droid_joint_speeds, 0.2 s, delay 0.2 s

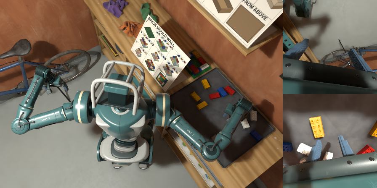R joints 81 141 -76 105 100 -96 -4, 64 -623 80, 2 1 -100, 50 87 1, 46. L joints 90 115 -62 135 110 -109 23, 200 424 118, 0 0 -100, 0 100 0, 110. Torso joints 256. Base. Camera -377 -117 1320, 42 2 -91, 4 -100 0

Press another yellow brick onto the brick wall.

[0.03, 0.06, -0.06, -0.07, -0.01, 0.03, -0.07, 0.59, 0.00, 0.00, 0.00, 0.00, 0.00, 0.00, 0.00, 0.00, 0.000, 0.000, 0.000, 0.00]
